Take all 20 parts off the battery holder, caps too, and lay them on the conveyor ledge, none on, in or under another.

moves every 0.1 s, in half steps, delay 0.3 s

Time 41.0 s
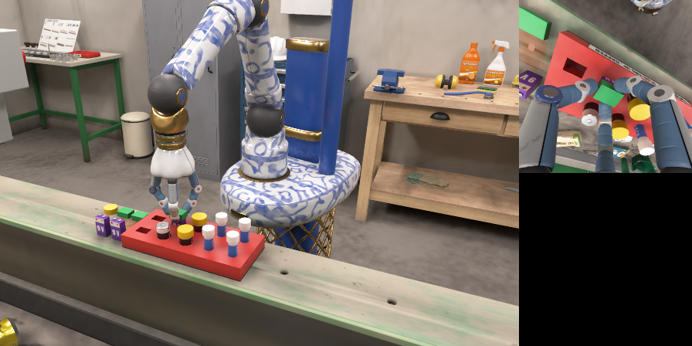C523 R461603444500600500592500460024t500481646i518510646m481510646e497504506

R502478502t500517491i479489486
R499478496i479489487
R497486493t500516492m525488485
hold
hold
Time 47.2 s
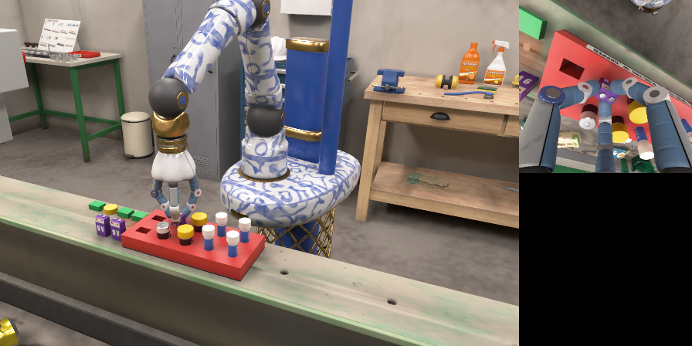C523 R461605443500600500592500460016t500484646i514507645m485508645e498504504

R461434503
R424452504t500505498i492497496m508496496
R401468505t500506497i490496495m509496495
R395476508t500507497i489495495m511495495
R395484508
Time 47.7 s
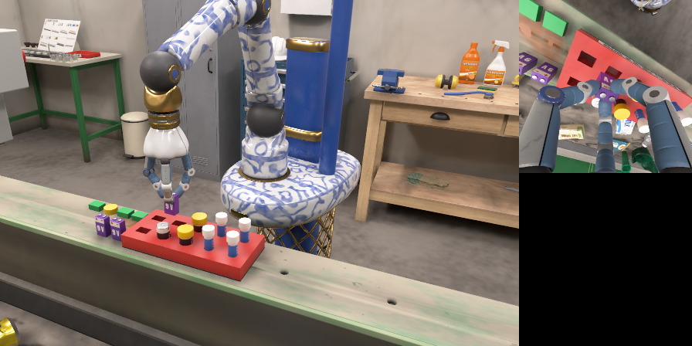C523 R458593443500600500592500460017t500483646i514507646m485508646e498503508

R393492508
R393504508
R397516508
R415542506
R436566504
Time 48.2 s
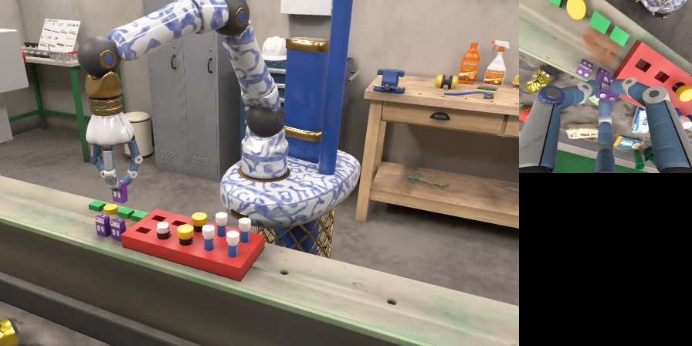C523 R431587445501600500592500460016t500484645i514507646m485508646e486509501

R465578503e476530477
R489576502
R504554501
R502528498
R502512498
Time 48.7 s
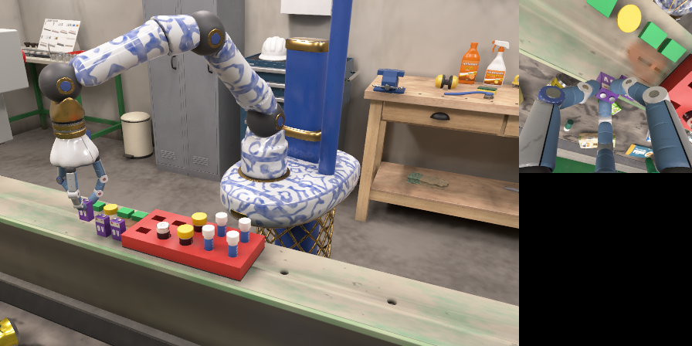C523 R411602447501600501592500460016t500484645i514507646m485508646e473519495

Rt500503499i493498497m507497497
R502504500t500504498i491498496m508497496
Rt500506498i490497496m510496496
Rt500505498i492498497m508497497
Rt500501499i497499499m503499499
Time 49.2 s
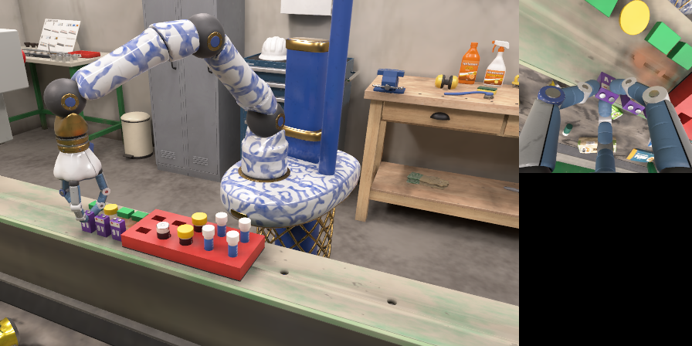C523 R411607447500600500592500460016t500483646i514507646m485508646e473520493

R502502498t500499500i501500500m499500500
R502504498t500498500i501501500m499501500
Rt500498500i502501500m499501500
Rt500497500i502502500m498502500
R500498500t500494500i506504500m495503500
R500494500t500493500i507505500m494504500
R500486500t500495501
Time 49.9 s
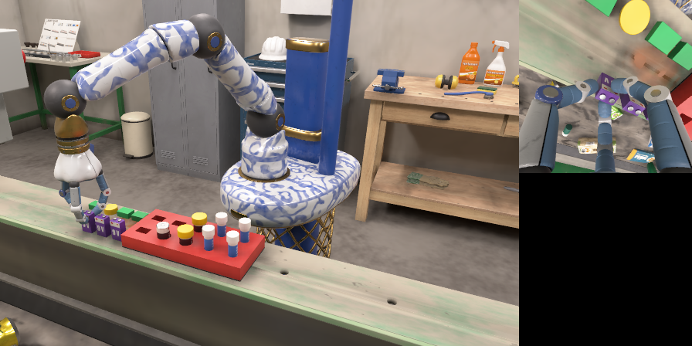C523 R411608447500600500592500460021t500481646i516508646m483508646e473520493

R502460500i503503501
R509438498m498501501
R540448485
R572476473m499501500
R588492468
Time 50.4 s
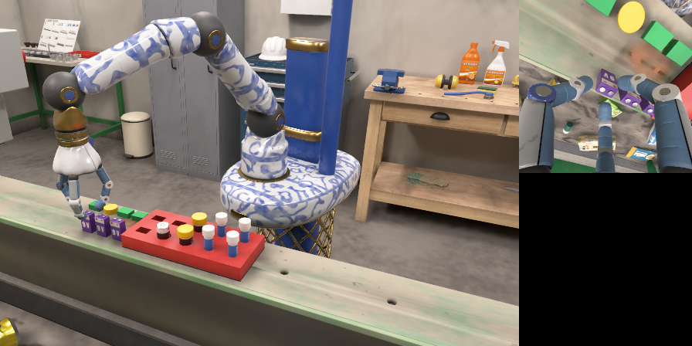C523 R411604447500600500592500460036t500474647i523513646m478512646e473519494

R592496469
R592500467
R592504467
R590506466
R588506468e540490495
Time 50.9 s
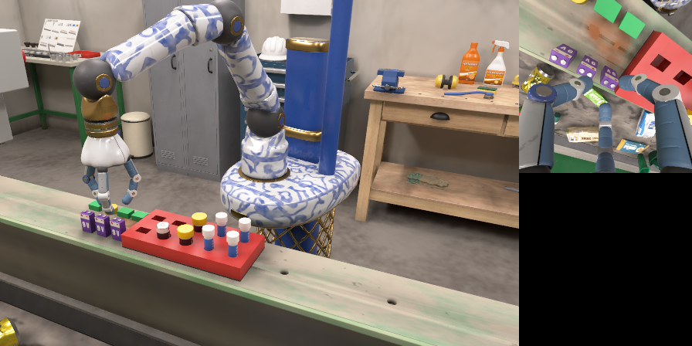C523 R431597440500600500592500460038t500473647i524514647m476513646e484513496

R579510472e536494493
R563514478
R535510488
hold
hold
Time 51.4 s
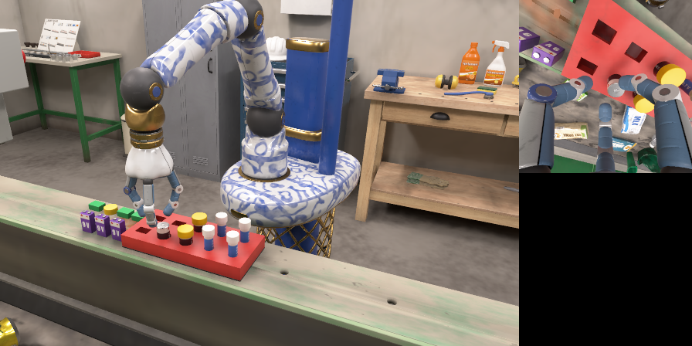C523 R454599431500600500592500460038t500473647i524514647m476513646e494510496

hold
R500514500t500506500i495497500m504498501
R502528500t500511500i490494500m509495501
R500524500t500506500m510494500
R500512500t500506499m506497499
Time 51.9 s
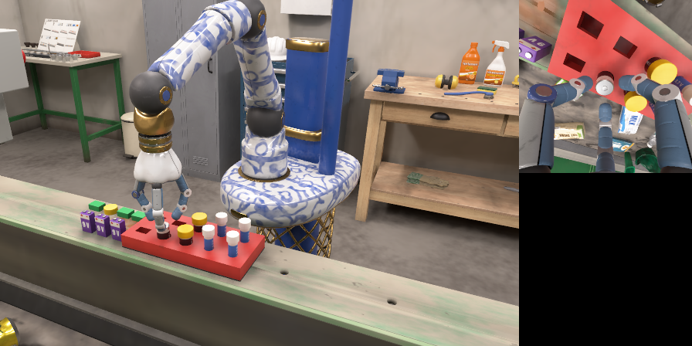C523 R456600430500600500592500460038t500473647i524514647m476513646e496510495

R500506500t500503499i497499498
Rt500508497i492496496m508496496
R502496500t500511495i487493493m513493493
R502484502t500512494i486492492m514492492
R498458502
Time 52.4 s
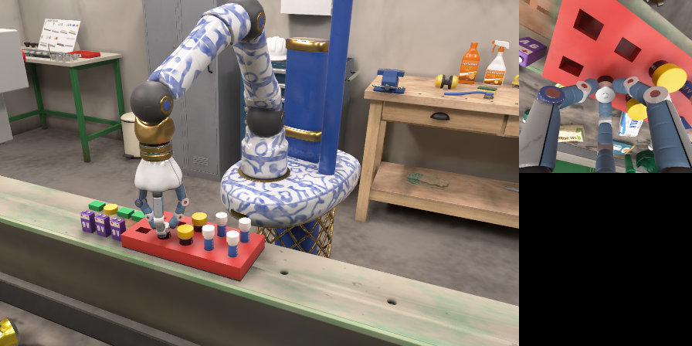C523 R456604430500600500592500460022t500481647i516509647m483510647e495511494

R487436504
R459436514t500511495
R430450525
R412464532
R406476533
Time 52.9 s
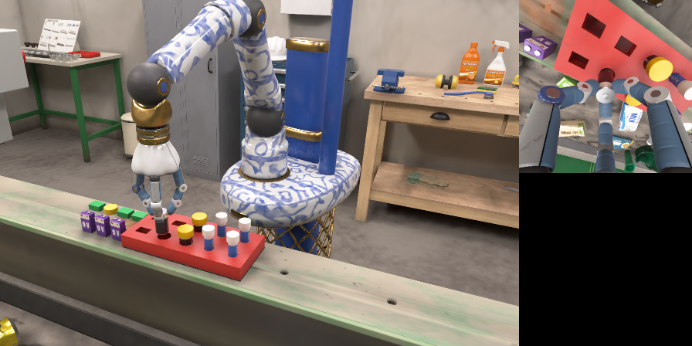C523 R456596431500600500592500460020t500483646i516509646m483510647e495509497

R404486534
R403492536
R403496536
R401498536
R403504536e451532491
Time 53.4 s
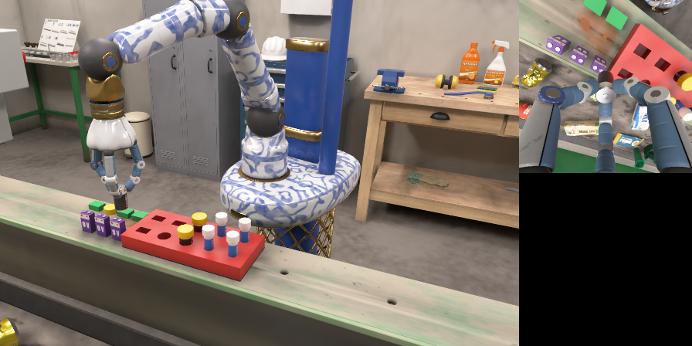C523 R431587440500600500592500460020t500483646i516509646m483510647e487511498

R410514534i487492493m513491493e451534491
R432540526e459530492
R456566518e469524492
R480576506e483518491
R496572501e492512490
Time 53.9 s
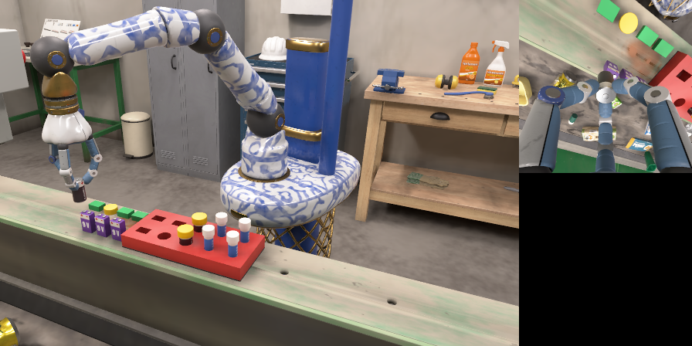C523 R408588448501600500592500460020t500483646i516509646m483510647e473518496

R502552500e498508491
R502528500
R502510500
hold
hold
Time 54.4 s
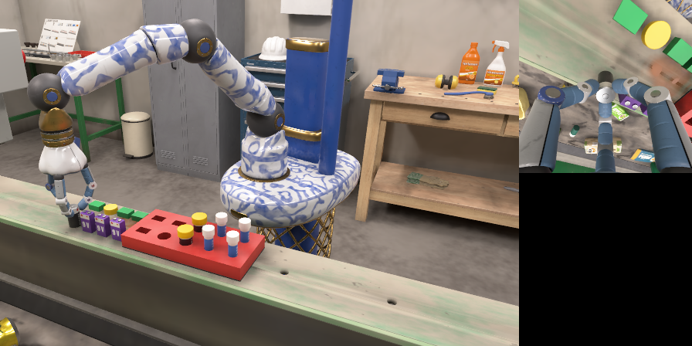C523 R402606451500600500592500460020t500483646i516509646m483509647e468523494

Rt500506498i493496497m507495497
R500502500t500501500i499500500m501500500
Rt500499500i501500500m499500500
Rt500498500i501501500m499501500
Ri502501500m498501500
R500498500t500497500i502501500m498501500
R500494500t500492500i507504500m493504500
R500486500t500491500i508505500
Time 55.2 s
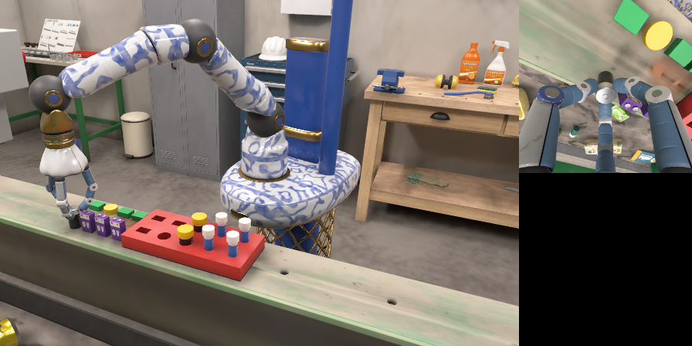C523 R402607451500600500592500460024t500481647i517510647m482510647e468523493

R504460499
R515436497
R549444491
R580468485
R599482483
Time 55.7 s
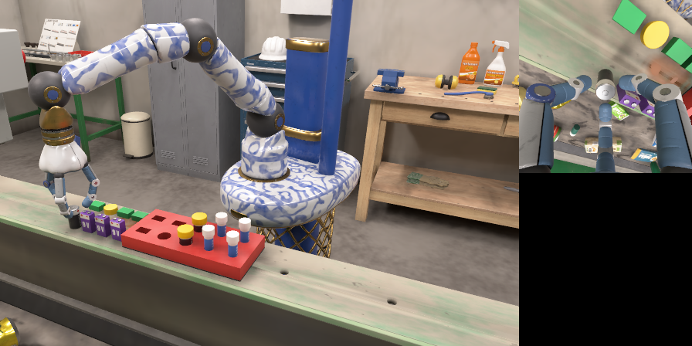C523 R403603450500600500592500460041t500471647i525514647m475514647e469522494

R601486483
R601490483
R601492483
R603494483
R603496481
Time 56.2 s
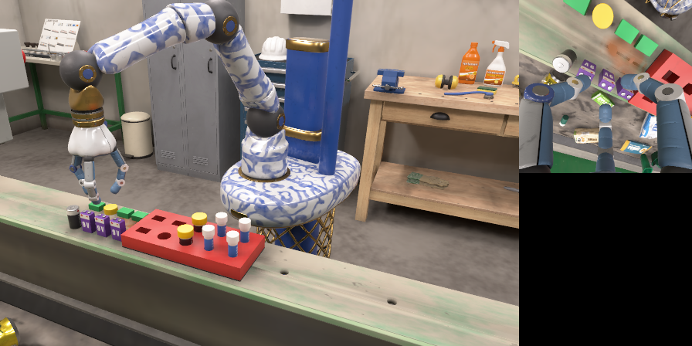C523 R423594447499600500592500460043t500471647i526515647m474515647e482512499

R601500481
R601502483
R601508483
R597514484
R582524485e529496497
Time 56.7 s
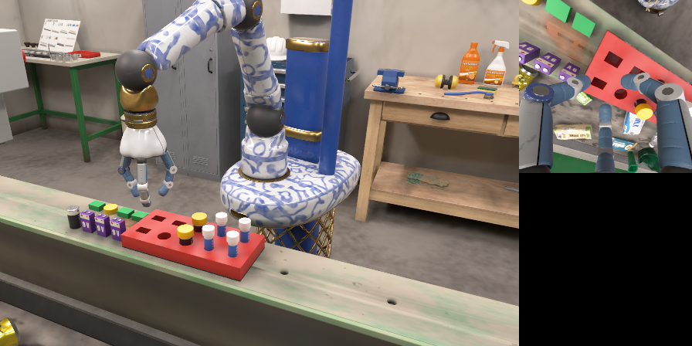C523 R450593442500600500592500460043t500471647i526515647m474515647e495505505

R559530489
R534524494
hold
hold
hold
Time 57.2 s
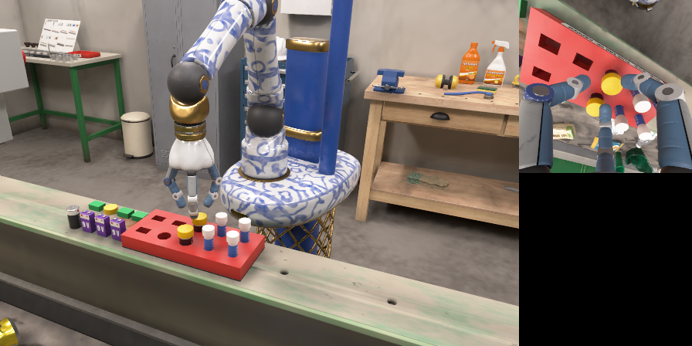C523 R472598438500600500592500460043t500471647i526515647m474515647e503503506

R498514500t500503500i497498500m503498500
R500528500t500509500i492496500m508495500
R500522500t500503499i497498499m503498499
R500510500t500509497i488493495m512493495
R502502500t500504500i496498500m504498500
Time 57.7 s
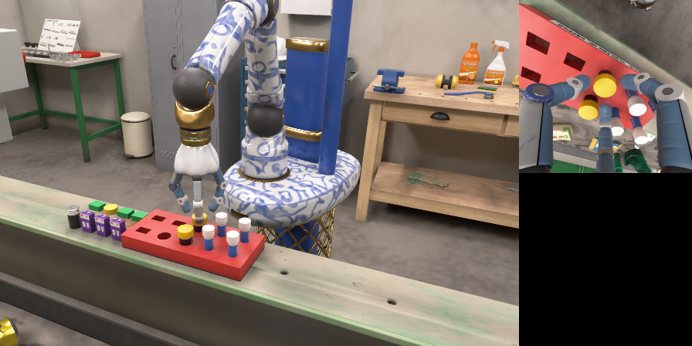C523 R474600438500600500592500460042t500471647i526515647m475514647e503503505

R504500499t500499501i501501501m499501501
R513500494t500506497i492495496m509495495
R518500493t500515492i481489489m520489488
R516494493t500521489i476487485m524486484
R513490494i478489487m522488487
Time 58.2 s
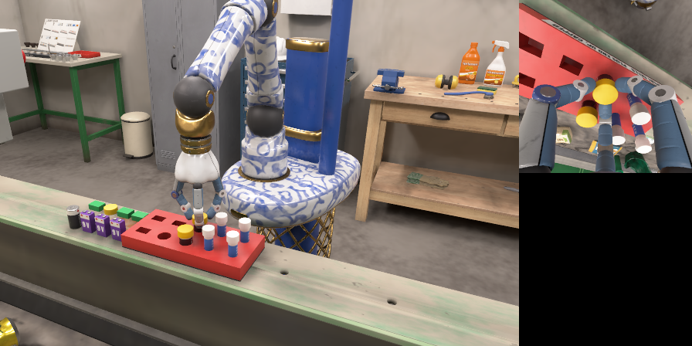C523 R474603438500600500592500460028t500478647i519511646m481511647e503504504

R511484496m521490488
R509482498i480491489
R500484500
R494486501500498500500
R489492504i479490488m520486487
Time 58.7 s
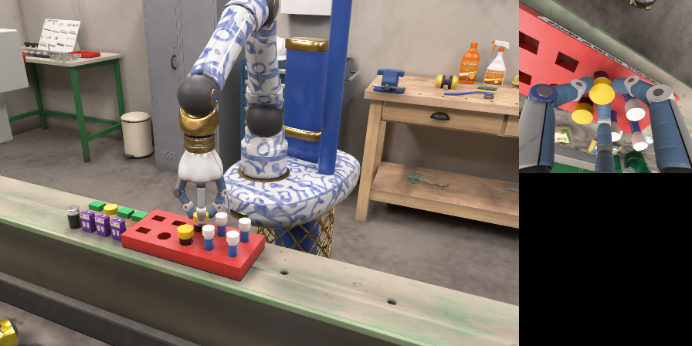C523 R476602437500600500592500460024t500475646i517507644m483507644e503504504

hold
hold
R500498500
R496496501t500519491i480490488m519486488
R473490513t500517492i482491490m517487489
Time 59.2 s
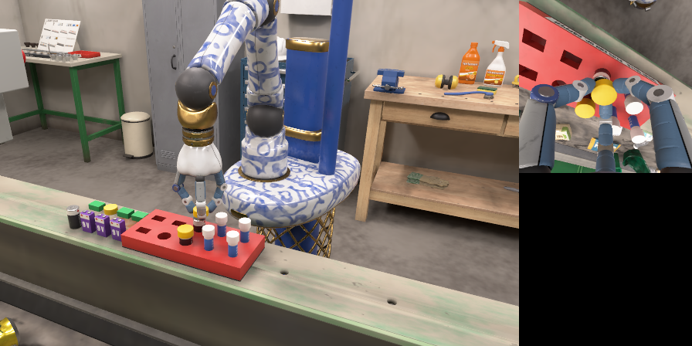C523 R475599437500600500592500461024t500478645i517509645m484510645e503503505

R448484527t500516493i484492491m515488491
R423484538t500515493i485492492m515488491
R410490544t500514494i486493493m514489492
R403498547i487493493
R403500548m513489492
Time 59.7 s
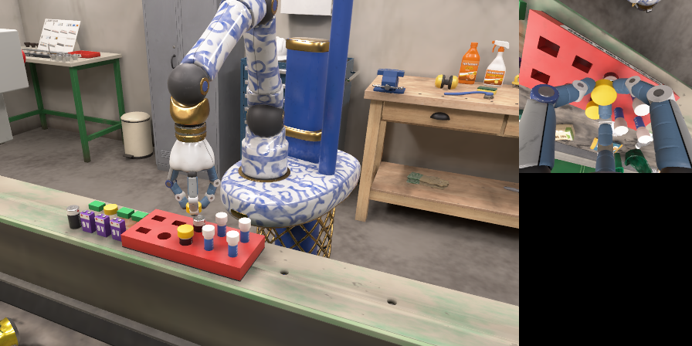C523 R471598439500600500592500461024t500478645i517509645m483509645e502503507

R401502548i488493494
R401502548m513489493
R403506548
R405506547t500514494e463516489
R403508548e460518486
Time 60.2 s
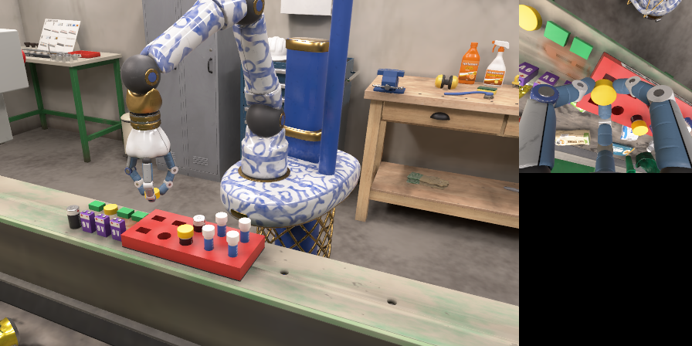C523 R447596451500600500592500461025t500477646i517509645m482509645e494503508

R403510547e453522489
R403512548e447524492
R405516549500502500500e445528491
R410526546
R421540540i489493494m512489492
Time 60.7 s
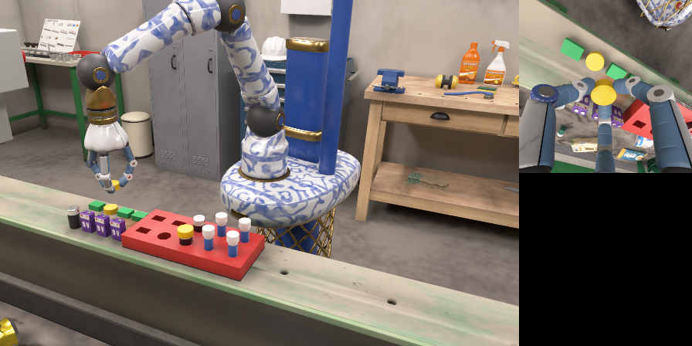C523 R421598464500600500592500461025t500477646i517509645m482509645e483508506

R453558523
R484568509
R500552500
R502528498
R502512498
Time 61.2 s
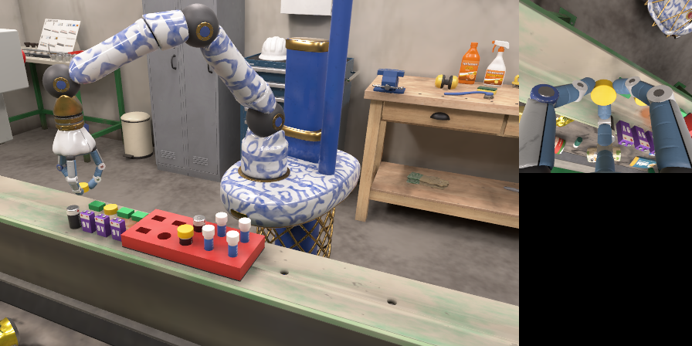C523 R398607476501600501592499460025t500477646i516509645m482509645e468516504

hold
hold
hold
Rt500507497i495496498m506494497
R500498500t500499500i499500500m501500500
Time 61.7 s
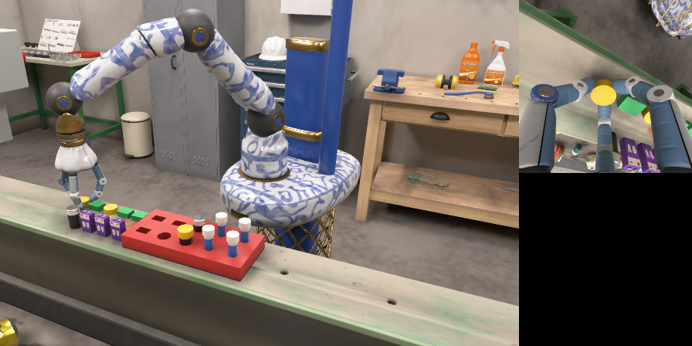C523 R398615476500600501592500460025t500477646i516509645m482509645e466518502

Ri501500500m499500500
R500500502t500499500i501501500m499501500
Rt500499500i502501500m498501500
R500498500t500498500m498501500
R500494500i502501500
R500484500498502500500i503502500m498502500
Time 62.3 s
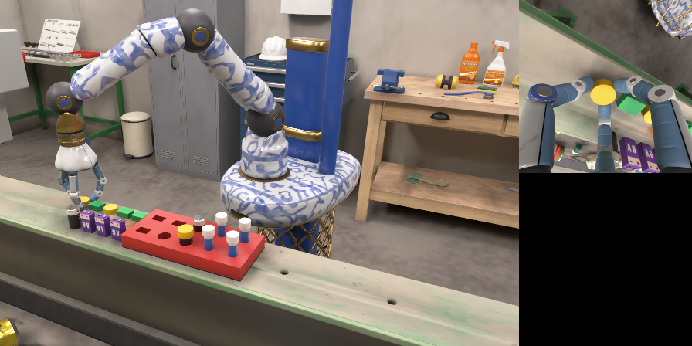C523 R398615476500600501592500460029t500475646i518510645m480510646e466518502

R504456499498510500500t500499500i504503501m498502501
R511428494500520500500m498503501
R541426479502524500500t500499500i503502501m498502501
R572442465502526500500
R592456457500526500500
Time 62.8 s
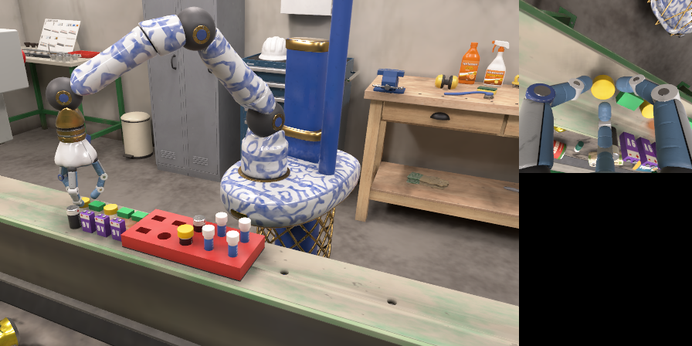C523 R398610476500600500590500457035t500473646i522512646m478512646e467517503

R597464453500526500500e568470505
R597472453500524498500e562476504
R599476452500524498500
R599478452502526498500
R601482452502526498500
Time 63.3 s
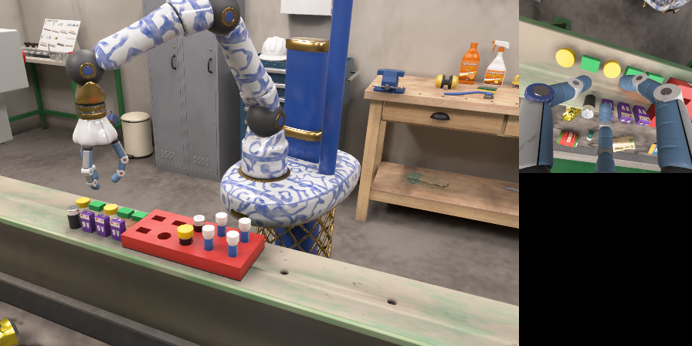C523 R416596467499600499578500437040t500472646i524514646m476514647e483508506

R599484450500526498500
R599484454500526500500
R599486454500526500500
R601490452500526498500
R601492450500524498500
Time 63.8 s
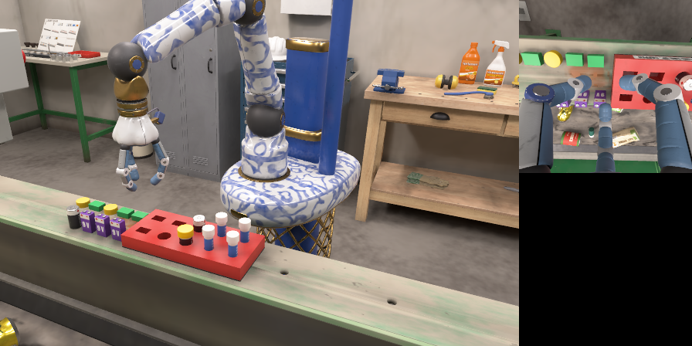C523 R442590454500600500561500421040t500472646i524514646m476514647e496503509

R599494452500524500500
R601498452498526500500
R601502452498526498500
R599510452500526498500
R594518455500526500500
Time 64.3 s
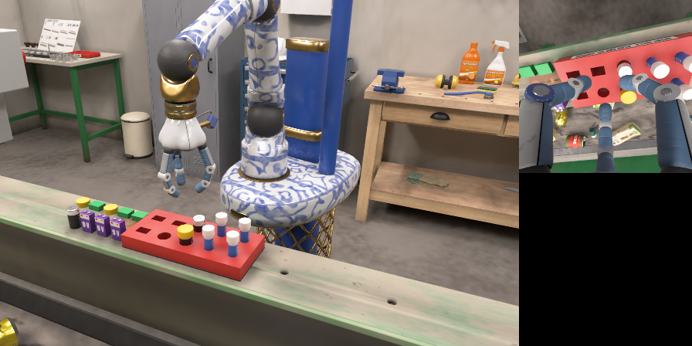C523 R466588442499600500543501410040t500472646i524514646m476514647e504501510

R578530464498526500500
R556540476498524500500e526512472
R527530487
R509510496500504498500
R500500500
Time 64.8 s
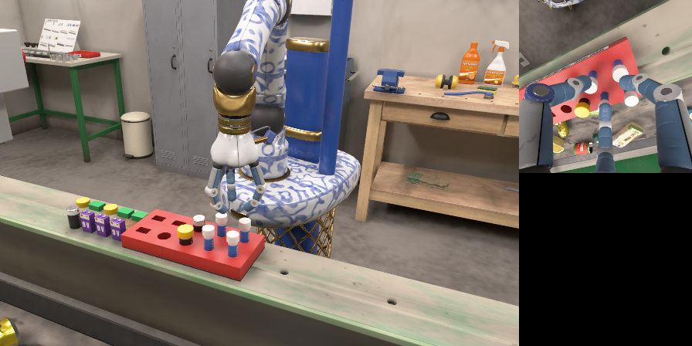C523 R494592429499600500518500402040t500472646i524514646m476514647e511504504

hold
R500502500t500502500i498499500m503499500
R500512500t500508500i493496500m508496500
R500524500t500511500i490494500m511494500
R500520498t500511500i490494500m507496500
